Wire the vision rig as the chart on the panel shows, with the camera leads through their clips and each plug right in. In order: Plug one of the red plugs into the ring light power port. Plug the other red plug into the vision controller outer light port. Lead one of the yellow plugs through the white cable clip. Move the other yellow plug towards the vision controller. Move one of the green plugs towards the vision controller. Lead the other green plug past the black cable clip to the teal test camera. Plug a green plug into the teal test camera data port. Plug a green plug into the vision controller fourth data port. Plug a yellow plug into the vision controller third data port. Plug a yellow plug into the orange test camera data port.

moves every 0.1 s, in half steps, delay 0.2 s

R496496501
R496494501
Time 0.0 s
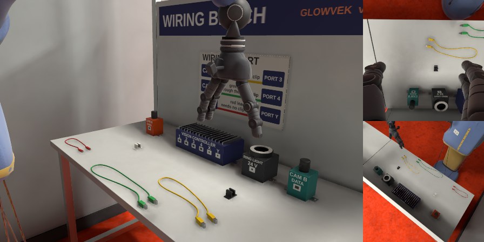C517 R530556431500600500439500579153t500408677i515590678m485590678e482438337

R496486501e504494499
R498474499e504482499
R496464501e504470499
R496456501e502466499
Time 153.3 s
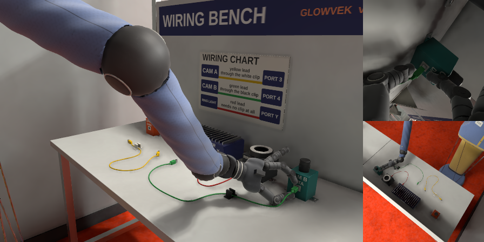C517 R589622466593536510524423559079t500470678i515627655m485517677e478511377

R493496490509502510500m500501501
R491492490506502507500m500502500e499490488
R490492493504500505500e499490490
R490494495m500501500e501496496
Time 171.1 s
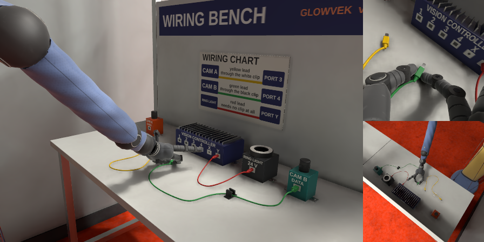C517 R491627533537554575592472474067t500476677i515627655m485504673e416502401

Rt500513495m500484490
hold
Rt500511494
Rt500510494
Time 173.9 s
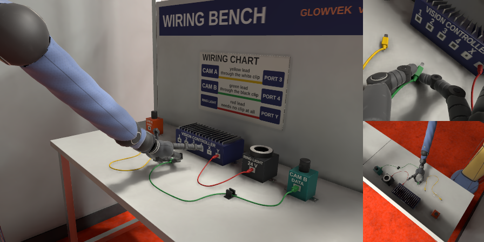C517 R491623533541556572591467474066t500475678i515627655m485501669e416500400

R514480521449510446500e518516539
R517480524440510445500e525526557
R519482528434510446500e528536573
R523488529431508449500e530544589
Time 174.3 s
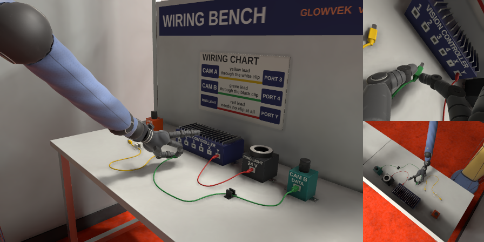C517 R496619536564557552572431487066t500476678i515627655m485501669e419502407

R526494532432504451500e533544607
R532498537432500453500e536538623
R534502538433498457500e537528633
R533504536446498466500e531518622
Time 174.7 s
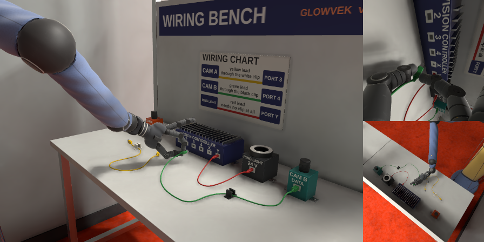C517 R502617542585548524542413525066t500476678i515627655m485501669e426510427

R528504531462500476500
R519500522477500486500
R510498514
R504496505
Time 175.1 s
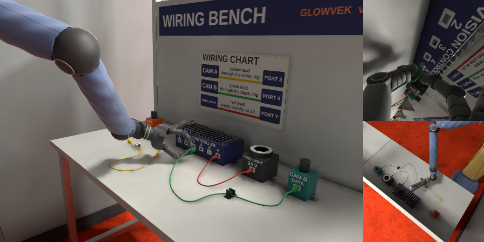C517 R510618549593534511522421557066t500476678i515627655m485501669e431511447

hold
hold
R502500508499500498500
R508502512501500496500
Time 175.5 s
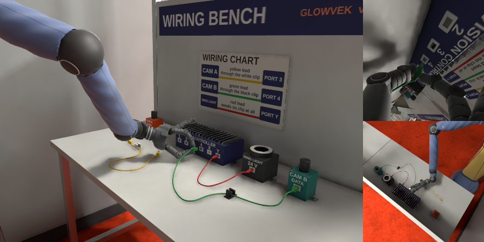C517 R511618549594534510522421557066t500475678i515627655m485501669e431512448

R508502512
R507500508
hold
hold
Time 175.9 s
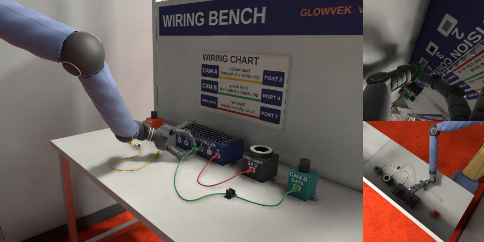C517 R513620551594532511521421557066t500475678i515627655m485501669e431514451

hold
hold
R499496502
R501496504
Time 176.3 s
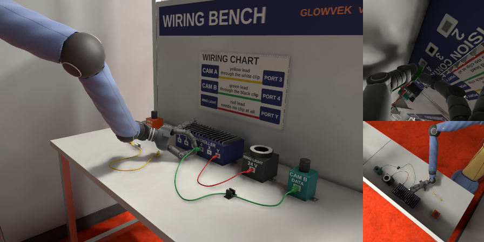C517 R513620552594532511521421557066t500475678i515627655m485501669e431514451

R503496503
R502496501
R502496501
R503496503
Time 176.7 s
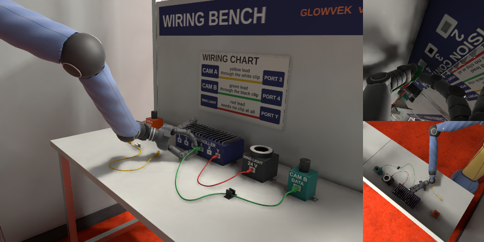C517 R514620552594532510521421557066t500475678i515627655m485501669e431514451

hold
hold
R503498503
R503500503
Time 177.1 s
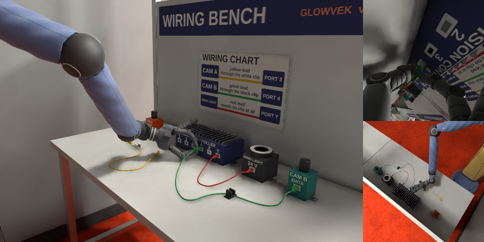C517 R514620552594532510521421557067t500475678i515627655m485501669e431514451

R501502504t500503498
R501504504t500506497
R501504504t500510496
Rt500517494
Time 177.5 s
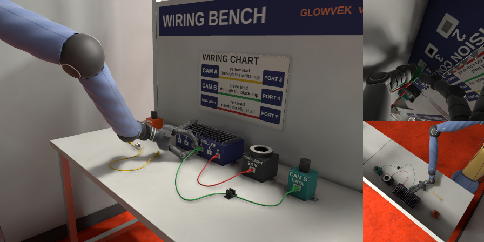C517 R515620552594532510521421557068t500473678i515627655m485500668e430515452

Rt500523492
Rt500526490
Rt500527489
hold
